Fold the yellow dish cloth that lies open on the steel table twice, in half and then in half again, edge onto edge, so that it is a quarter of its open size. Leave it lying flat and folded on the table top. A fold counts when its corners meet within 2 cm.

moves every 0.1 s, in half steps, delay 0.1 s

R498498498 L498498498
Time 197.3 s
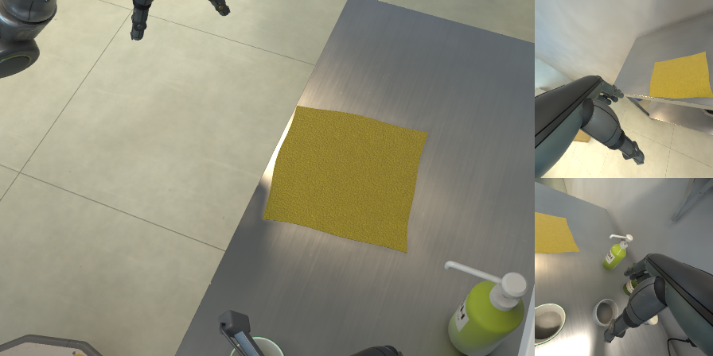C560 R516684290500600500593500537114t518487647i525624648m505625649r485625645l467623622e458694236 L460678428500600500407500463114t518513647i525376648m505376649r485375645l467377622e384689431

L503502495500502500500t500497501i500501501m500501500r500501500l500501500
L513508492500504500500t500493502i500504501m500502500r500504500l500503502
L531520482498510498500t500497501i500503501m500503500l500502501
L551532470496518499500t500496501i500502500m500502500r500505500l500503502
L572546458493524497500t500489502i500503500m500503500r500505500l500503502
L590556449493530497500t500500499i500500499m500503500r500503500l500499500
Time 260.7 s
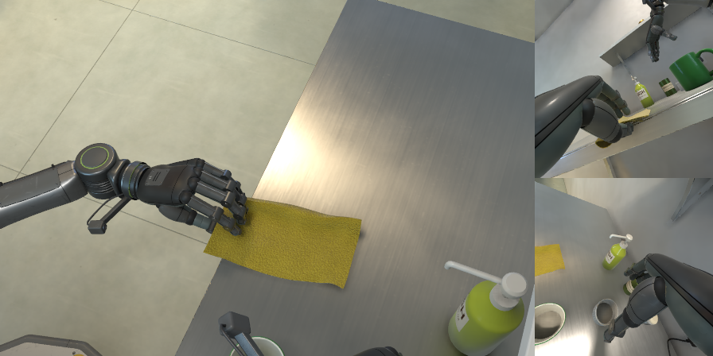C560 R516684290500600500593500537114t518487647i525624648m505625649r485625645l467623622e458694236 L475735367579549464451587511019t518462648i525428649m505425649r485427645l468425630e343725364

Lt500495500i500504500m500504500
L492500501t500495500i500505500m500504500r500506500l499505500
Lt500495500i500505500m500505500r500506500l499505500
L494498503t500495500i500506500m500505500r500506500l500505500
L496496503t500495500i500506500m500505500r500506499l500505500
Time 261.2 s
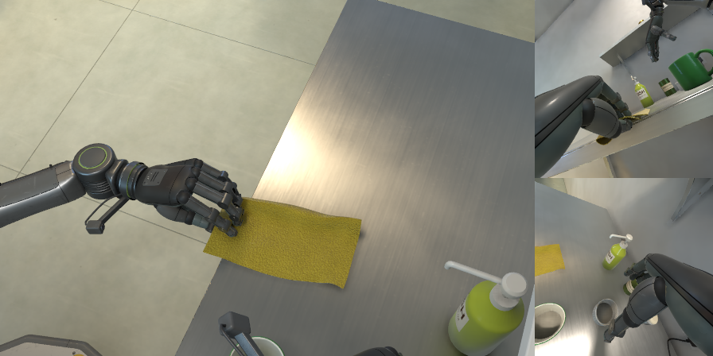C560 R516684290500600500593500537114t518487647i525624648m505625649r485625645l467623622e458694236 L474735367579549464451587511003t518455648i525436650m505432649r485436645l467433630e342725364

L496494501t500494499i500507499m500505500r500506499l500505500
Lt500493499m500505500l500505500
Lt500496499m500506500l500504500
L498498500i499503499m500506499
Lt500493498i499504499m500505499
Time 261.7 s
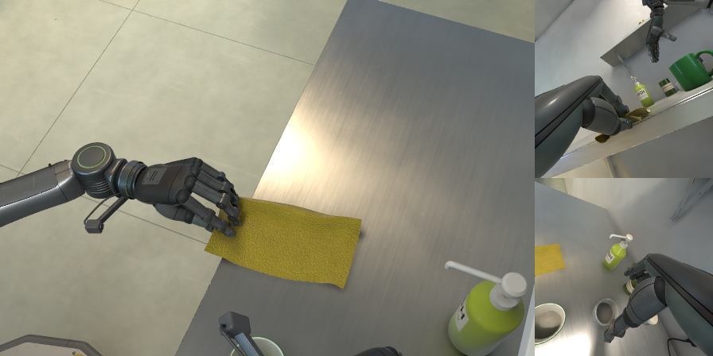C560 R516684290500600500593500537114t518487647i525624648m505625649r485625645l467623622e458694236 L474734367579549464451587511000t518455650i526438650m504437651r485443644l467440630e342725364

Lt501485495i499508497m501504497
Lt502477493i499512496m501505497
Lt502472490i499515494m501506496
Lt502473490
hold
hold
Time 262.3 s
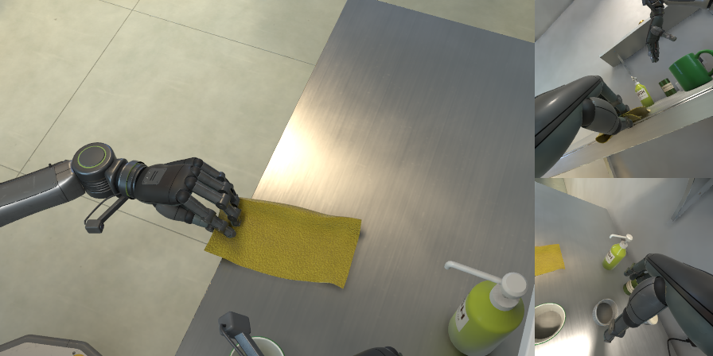C560 R516684290500600500593500537114t518487647i525624648m505625649r485625645l467623622e458694236 L474734367579549464451587511000t519454649i527438650m505436650r485443644l467440630e342725364

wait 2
L502488500501502506500
L506478497502504512500
L513460495504506522500
L517448495504508530500
L526438495505508536500
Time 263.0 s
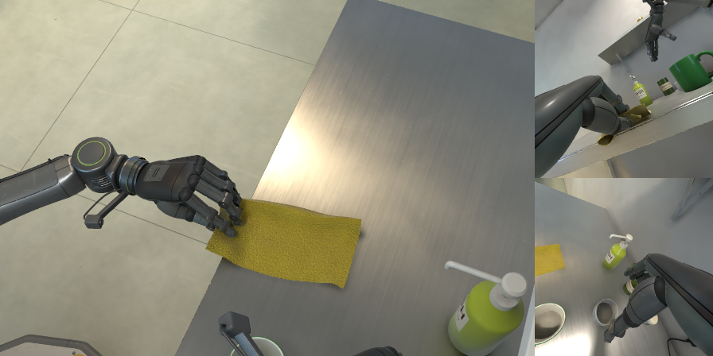C560 R516684290500600500593500537114t518487647i525624648m505625649r485625645l467623622e458694236 L475732367576554463447584513000t519453649i527438650m505437650r485443644l467440630e343725365

L531436494508508541500
L537440493510506543500
L543446490510504545500
L544452488512502544500
L548456487512502544500
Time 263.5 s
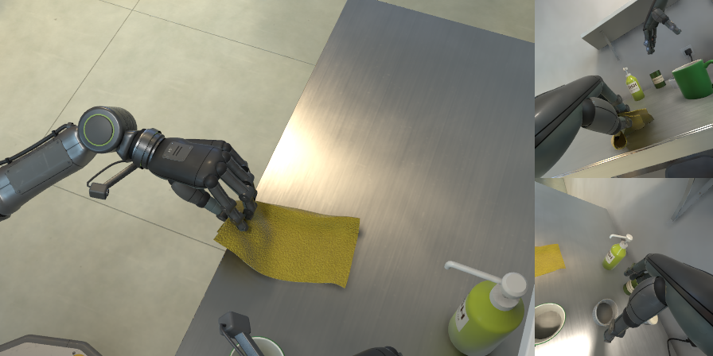C560 R516684290500600500593500537114t518487647i525624648m505625649r485625645l467623622e458694236 L480723365558572462429568520000t519452649i528438650m505439649r485443644l467440630e357723368

L550462487514502544500
L554466486514502544500
L556470483516502544500
L556474481518502543500
L556482481518502543500
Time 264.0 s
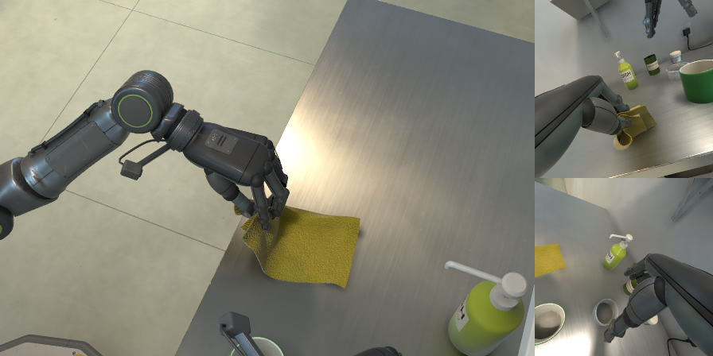C560 R516684290500600500593500537114t518487647i525624648m505625649r485625645l467623622e458694236 L491716362529591469411538527000t518452649i528438650m505439649r485443644l467440630e380715371

L558490481520502543500
L559500481520502541500
L559506479522502541500
L556512481521500537500
L550516483520500533500
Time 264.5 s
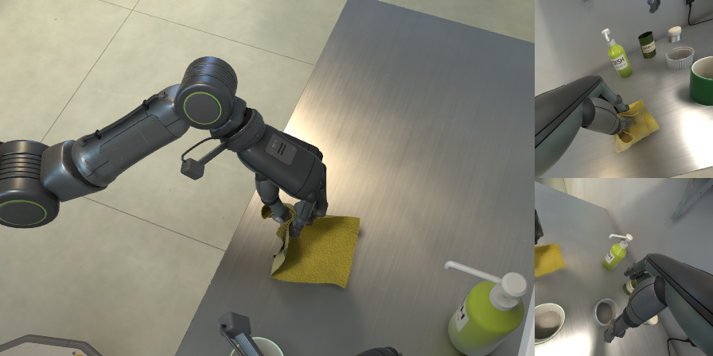C560 R516684289500600500593500537114t518487647i525624648m505625649r485625645l467623622e458694236 L502715358499598482405505532000t518452649i528438650m505439649r485443644l467440630e403700371

L538514487515500526500
L525510491512502518500
L511504496
hold
hold
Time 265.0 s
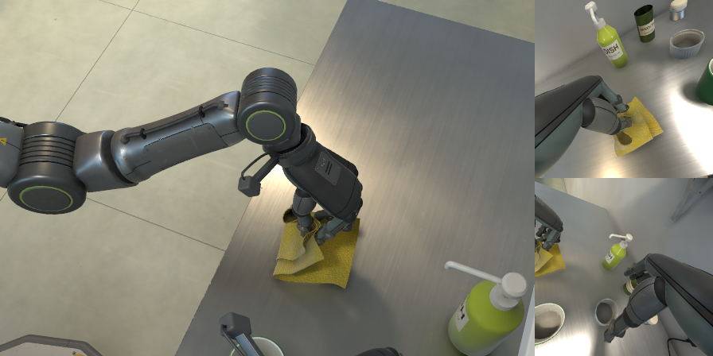C560 R517684289500600500593500537114t518487647i525624648m505625649r485625645l467623622e458694236 L509718356481598492406485532000t518452649i528438650m505439649r485443644l467440630e415688369

L498498500
hold
hold
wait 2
L506504499503498506500
L515512495506498511500
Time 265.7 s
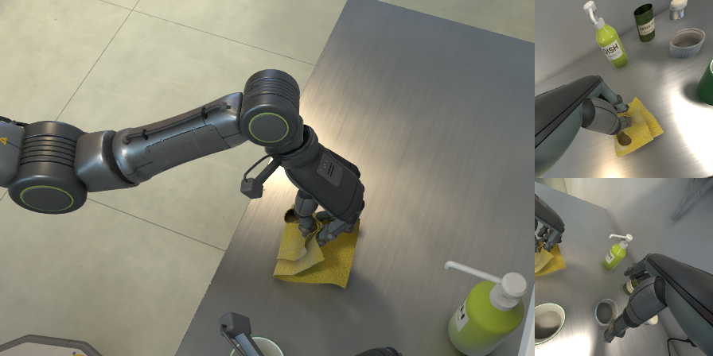C560 R516684289500600500593500537114t518487647i525624648m505625649r485625645l467623622e458694236 L509718356481598493407484532000t518452649i528438650m505439649r485443644l467440630e416687369

L529522491512498518500
L536530487514500522500
L534534487514500522500
L529536491514500520500
L521536494511498516500
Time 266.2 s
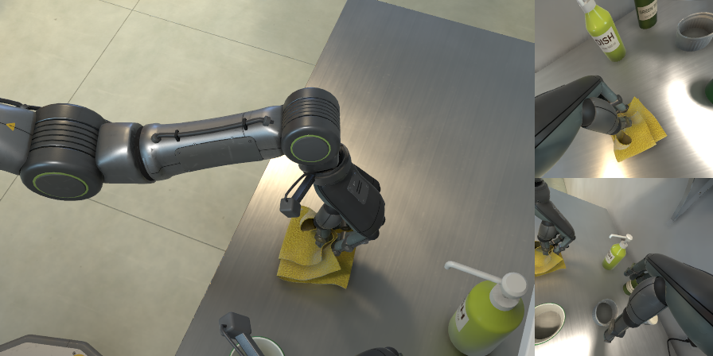C560 R517684289500600500593500537114t518487647i525624648m505625649r485625645l467623622e458694236 L515724354467595500410469529000t518452649i528438650m505439649r485443644l467440630e424676368

L513536495508498511500
L506532499505498507500
L498524500
L496512501500500500500
L494502501
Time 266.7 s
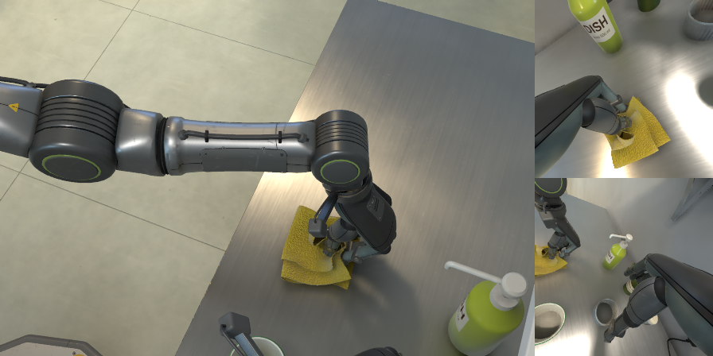C560 R516684289500600500593500537114t518487647i525624648m505625649r485625645l467623622e458694237 L518731354460591504412460527000t518451649i528438650m505439649r485443644l467440630e433662367

hold
hold
hold
hold
L490496502
hold
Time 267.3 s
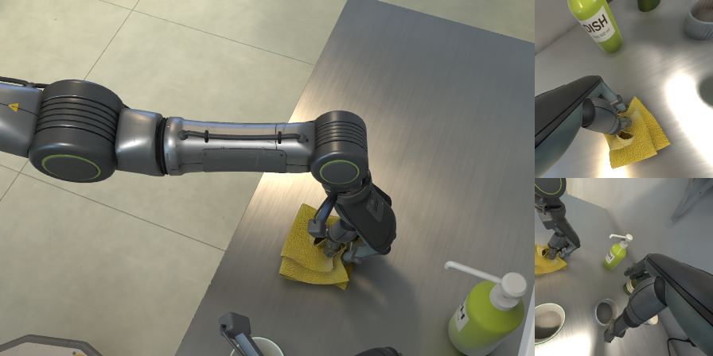C560 R516684289500600500593500537114t518487647i525624648m505625649r485625645l467623622e458694236 L518731354460592504412461527000t518451649i528438650m505439649r485443644l467440630e433662367

hold
L492496500
hold
hold
hold
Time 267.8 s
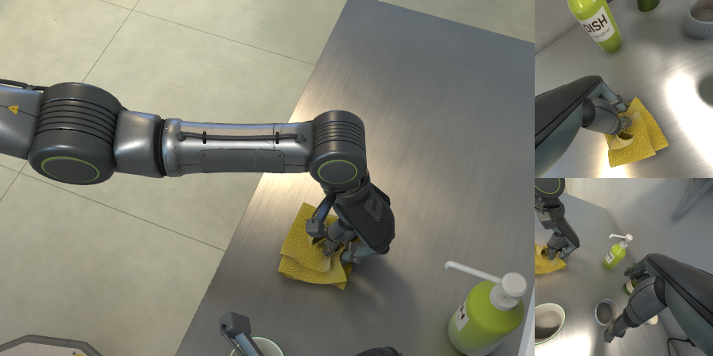C560 R516684289500600500593500537114t518487647i525624648m505625649r485625645l467623622e458694236 L517731354461592504412461527000t518451649i528438650m505439649r485443644l467440630e432663367

L496498501499500492500t502477491i496514494
L498498500495502485500t501483494i496511496m500504498r500498501l500498500
L500498500494502477500t500495497i498502498m500499499r500494501l500494500
L500496500491502475500t500499499i499501499m500499500r500495500l500495500
L500496500491500475500t501503499i500497499m500495500r500493500l500494500
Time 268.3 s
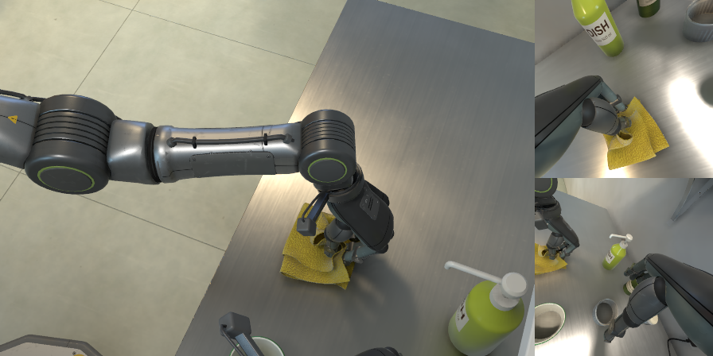C560 R516684290500600500593500537114t518487647i525624648m505625649r485625645l467623622e458694236 L518731353468595502409469529000t517452648i526436650m505438649r485439645l467437630e428670367

L502496500491500475500t501502500i499500499m500498501r500497500l500497500
L506496499494500477500t501505500i499496498m500494500r500495500l500495500
L507496497494500477500t500503500i500498499m500498500r500498500l500497500
L507496497494500481500t500506500i500495500m500496500r500495500l500495500
L507496497492500481500t500502500i500498501r500497500l500497500
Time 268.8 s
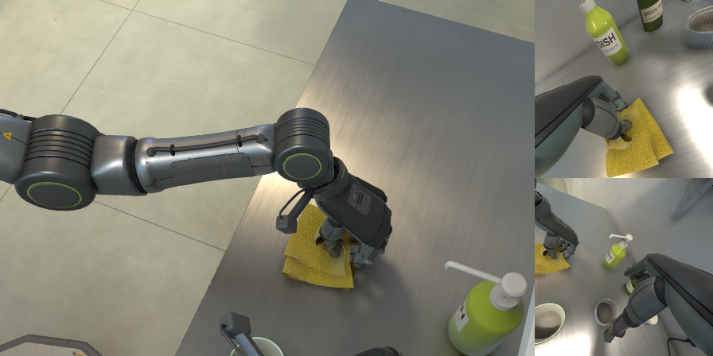C560 R516684289500600500593500537114t518487647i525624648m505625649r485625645l467623622e458694236 L521731353484599497406486530006t518456648i525433648m505432649r485433645l467430630e421681367

L508494499495500483500t500505500i500495501m500495500r500494500l500494500
L508496499495500485500t500506500i500493500m500493500r500492500l500493500
L504496501t500510500i500490500m500490500r500490500l500491500
Lt500508500i500492500m500492500r500492500l500492500
Li500495500
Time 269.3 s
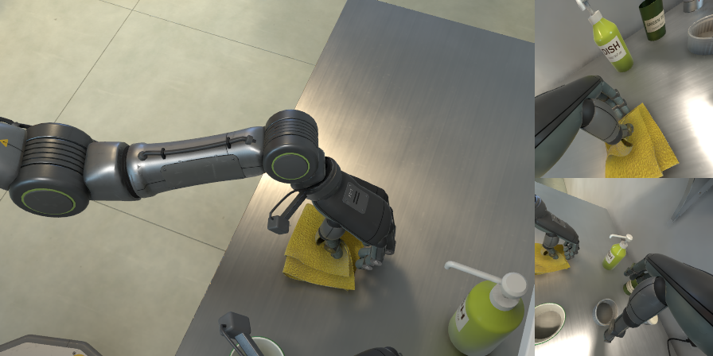C560 R516684290500600500593500537114t518487647i525624648m505625649r485625645l467623622e458694236 L523731352494600494405496530026t518466648i525423649m505422649r485422645l468420630e418685367

hold
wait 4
L500498500
hold
hold
hold
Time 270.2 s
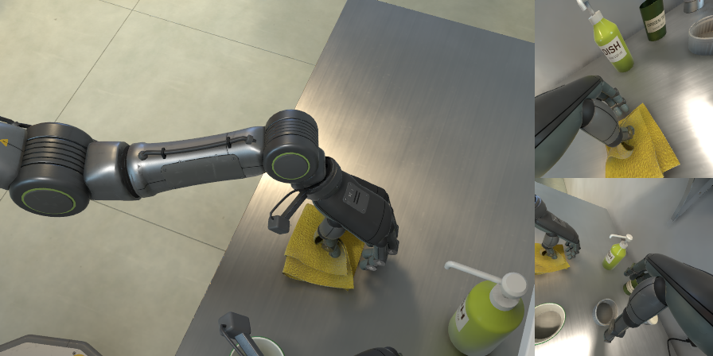C560 R516684289500600500593500537114t518487647i525624648m505625649r485625645l467623622e458694236 L523731352495600494405497530032t518469648i525420649m505420649r485419645l468417630e418685367

hold
L500490500500500498500
L502480500497500494500
L506462499496500491500
L508446500494500489500
L505434503494500489500
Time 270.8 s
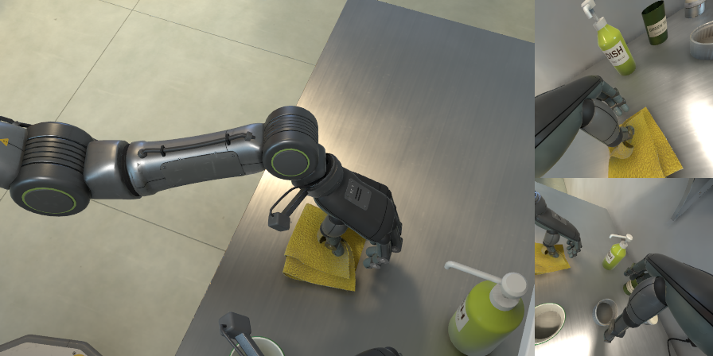C560 R516684289500600500593500537114t518487647i525624648m505625649r485625645l467623622e458694236 L525728352497600493405499530032t518469648i525420649m505420649r485419645l468417630e418685367

L499430504494500489500
L495442505494500491500
L493456503495500493500
hold
hold
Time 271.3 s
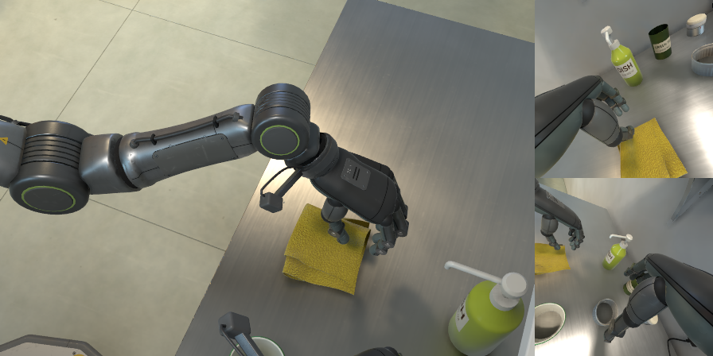C560 R516684289500600500593500537114t518487647i525624648m505625649r485625645l467623622e458694236 L525716352505599488405508530032t518469648i525420649m505420649r485419645l468417630e417686368

hold
hold
L491490508t500501500i500499500m500499500r500499500l500499500
L483480515498500498500t500502500i500498500m500498500r500498500l500498500
L469464530497500496500t500504500i500496500m500496500r500496500l500496500
L455450543495500497500t500502500i500498500m500498500r500498500l500498500
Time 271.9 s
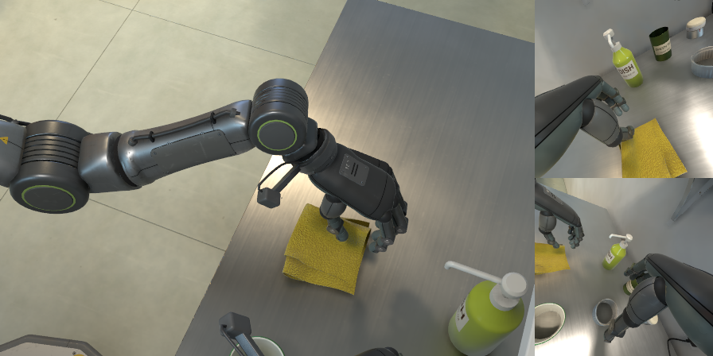C560 R516684289500600500593500537114t518487647i525624648m505625649r485625645l467623622e458694236 L525714353505599488405508530033t518469648i525419649m505419649r485418645l468416630e417686369

L442440558495500497500t500505500i500496500m500496500r500496500l499496500
L429438568495500497500t500502500i500499500m500499500r500499500l499499500
L423442576495498497500t500505500i500496500m500495500r500495500l500495500
L419450578495498497500t500502500i500499500m500499500r500499500l500499500
L417458581496496499500t500505500i500495500m500496500r500495500l500495500
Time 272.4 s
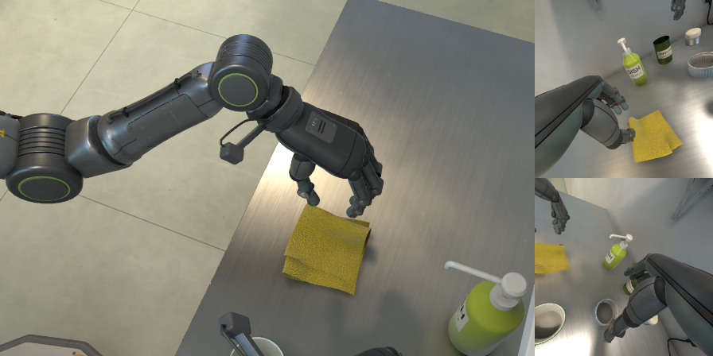C560 R516684290500600500593500537114t518487647i525624648m505625649r485625645l467623622e458694236 L516705362508599485405512529042t517474648i525415649m505415649r485414645l467412630e411692376

L419466580496496499500t500501500i500498500m500499500r500499500l500499500
L423472576496496501500t500504500i500495500m500495500r500496500l500496500
L431476568496498501500t500501500i500499500m500498500r500499500l500499500
L446480551496498501500t501505500i500496500m500496500r500496500l500496500
L462484536t501507500i500494500m500494500r500493500l500494500
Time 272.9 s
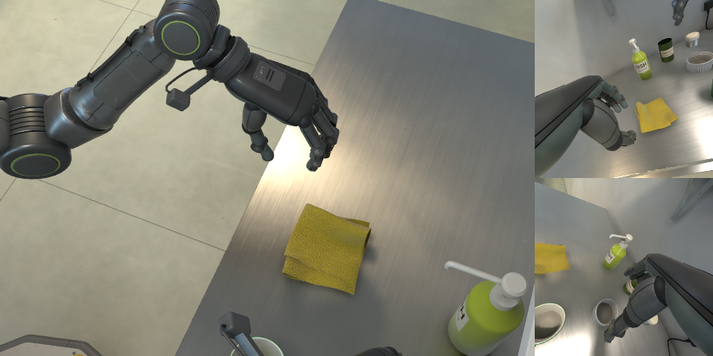C560 R516684290500600500593500537114t518487647i525624648m505625649r485625645l467623622e458694236 L499697379511598483405515526052t517479648i525409649m504409649r485409645l467407630e402698390

L477490521t500509500i500491500m500492500r500491500
L488496510l500495500
Li500497500l500496500
hold
hold
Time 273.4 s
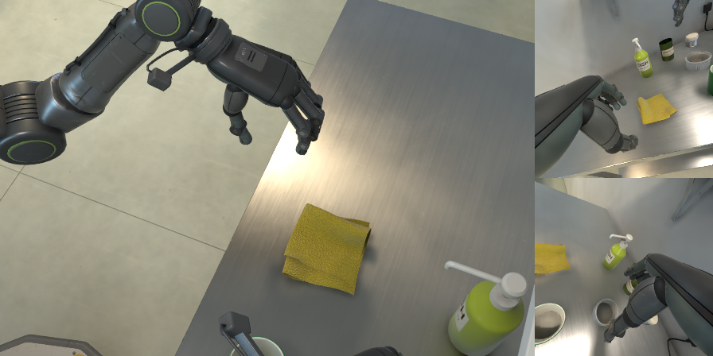C560 R516684290500600500593500537114t518487647i525624648m505625649r485625645l467623622e458694236 L494695384511598482404515525070t517488648i525401649m504401649r485400645l467398630e399698396

hold
L503502495500502500500
L510508490500506502500t500498500i500502500m500502500r500502500l500501500
L525518479501514504500t501495500m500501500l500502500
L537528471503520506500t501491500i500504500m500502500r500505500l500505500
L553542458503528507500t500497500i500502500m500503500r500502500l500501500
L564550449506532509500t500498500i500502500m500502500r500505500l500503500
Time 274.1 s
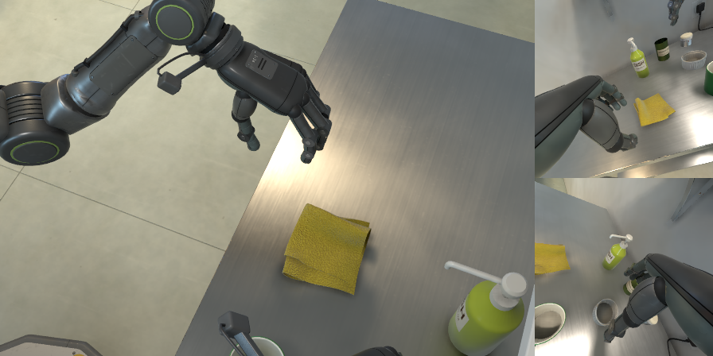C560 R516684290500600500593500537114t518487647i525624648m505625649r485625645l467623622e458694236 L497698381507598482406513531064t518484648i525403649m504402649r485402645l468400630e402697394

L573560442506536509500t500493500i500505500m500504500l500504500
L574564441506536509500t500498500i500503500l500502500
L573570444503532507500t500501500i500501500m500501500r500503500l500504500
L566576451503524506500t500496500i500503500m500503500
L552574462502514502500t500501500i500501500m500501500r500501500l500499500
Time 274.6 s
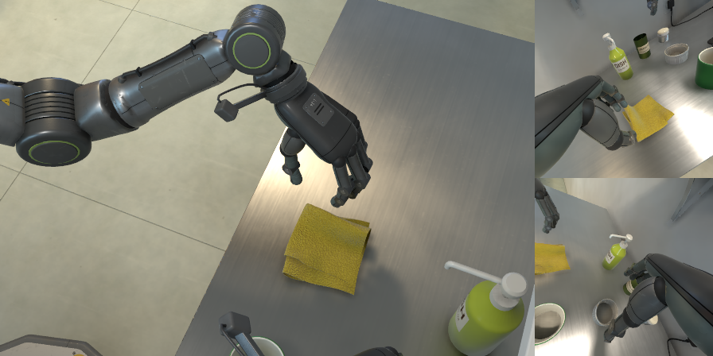C560 R516684290500600500593500537114t518487647i525624648m505625649r485625645l467623622e458694236 L510709371497599484414505551054t518478648i525407649m504407649r485407645l468404630e415686388

L538566473t500498500i500502500l500501500
L522556486t500502500m500501500
L511548496
L503542504
L501538508m500501500
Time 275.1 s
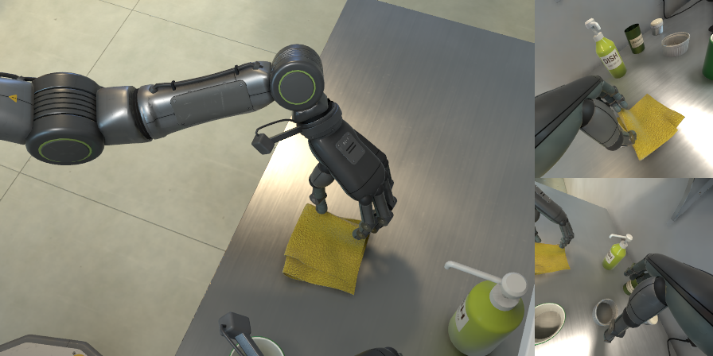C560 R516684289500600500593500537114t518487647i525624648m505625649r485625645l467623622e458694236 L520724365493599486419503558053t518479648i525409649m505408649r485408645l468407630e421679384

L500532508
L500528508
L499522506
L497516505
hold
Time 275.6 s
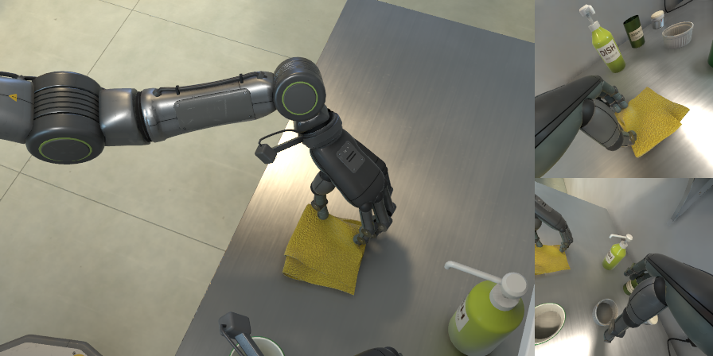C560 R516684289500600500593500537114t518487647i525624648m505625649r485625645l467623622e458694236 L521731366494599486419503558052t518479648i525409649m505409649r485408645l468407630e421679384

L496502501
hold
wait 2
L496498501500502500500
L496500501
L496502501
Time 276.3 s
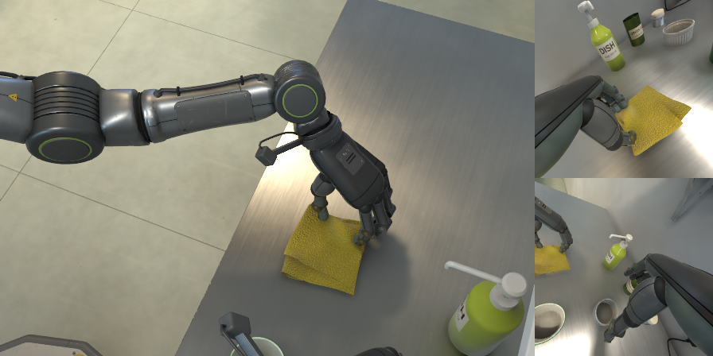C560 R516684289500600500593500537114t518487647i525624648m505625649r485625645l467623622e458694236 L521732366494599486419503558052t518479648i525409649m505409649r485408645l468407630e421679384

L496504501
L496504501
L496504501
hold
Lm501498500
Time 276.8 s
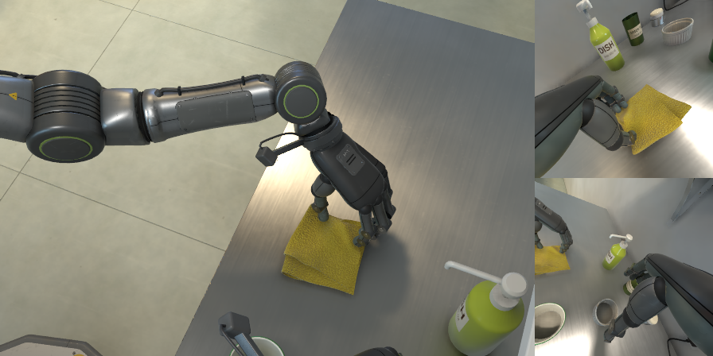C560 R516684289500600500593500537114t518487647i525624648m505625649r485625645l467623622e458694236 L521733366494599486419503559052t518479648i525409649m505410649r485408645l468407630e421678384

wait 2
Lm500498501
L494500499
L494496499t499501500m499498501
L494492499t499501501
L496484501
L496476501
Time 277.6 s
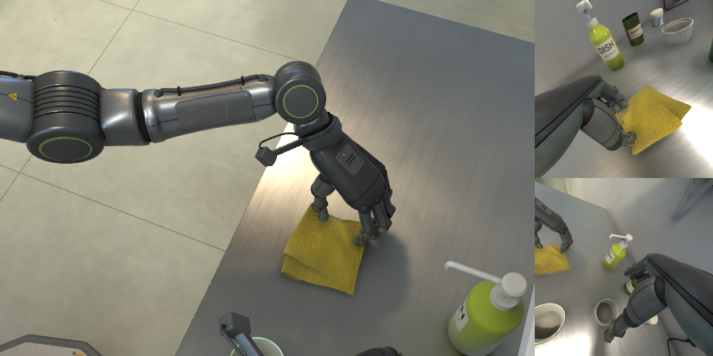C560 R516684289500600500593500537114t518487647i525624648m505625649r485625645l467623622e458694236 L521733366494599486419503559053t518479648i525409649m505409649r485408645l468407630e421679384

L494456501
L491434504500500498500t500500499l499499500
L479418510499494496500t500501499i500499500m500499500r500498500l499498500
L467414520497488494500
L453416529497482494500t500502500i500498500l500498500
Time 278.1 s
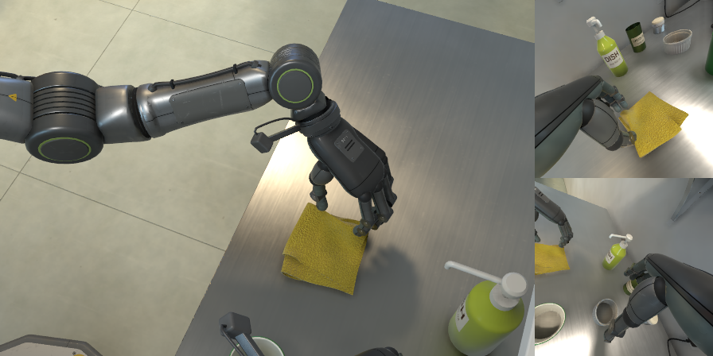C560 R516684289500600500593500537114t518487647i525624648m505625649r485625645l467623622e458694236 L520722367495599486418505557054t517480648i525409649m505408649r485408645l467405630e420680385

L440418538495476493500t501503500i500497500m500498500r500497500l500497500
L429422546495472493500t501502500i500498500m500499500r500499500l500499500
L418428552495472493500t500504500i500496500m500496500r500496500l500496500
L413432555495472493500t500501500i500499500m500499500r500499500l500499500
L412442553495476495500t500504500i500496500m500496500r500496500l500496500
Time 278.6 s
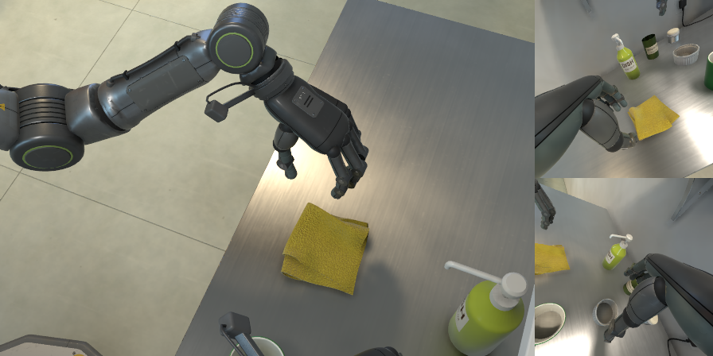C560 R516684290500600500593500537114t518487647i525624648m505625649r485625645l467623622e458694236 L508706375504598483410511542061t518484648i525405649m505405649r485404645l467401630e409691389

L420454550497480494500t500501500i500499500m500499500r500499500l500499500
L436468538497486496500t500504500i500496500m500496500r500496500l500497500
L455480529
L472488515498496500500
hold
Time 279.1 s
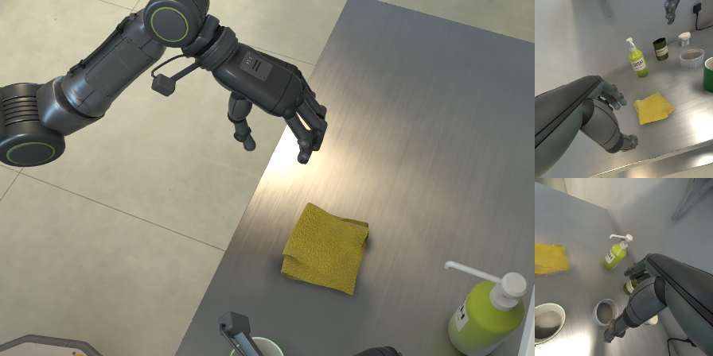C560 R516684290500600500593500537114t518487647i525624648m505625649r485625645l467623622e458694236 L495699383510598482406516531069t518487648i525401649m504401649r485400645l467398630e398699395

hold
hold
hold
hold
hold
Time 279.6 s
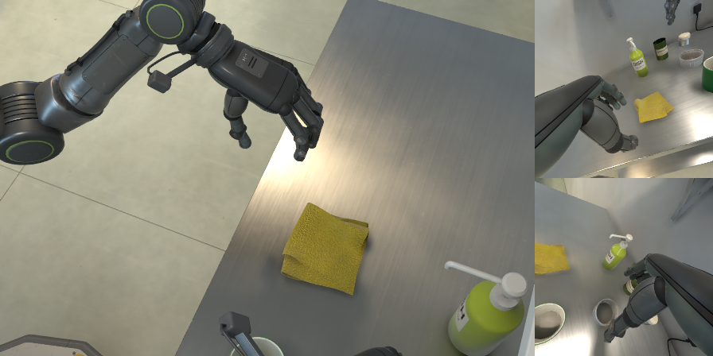C560 R516684290500600500593500537114t518487647i525624648m505625649r485625645l467623622e458694236 L494698383510598481406515530070t518488648i525400649m504400649r485400645l467398630e398699396

hold
hold
hold
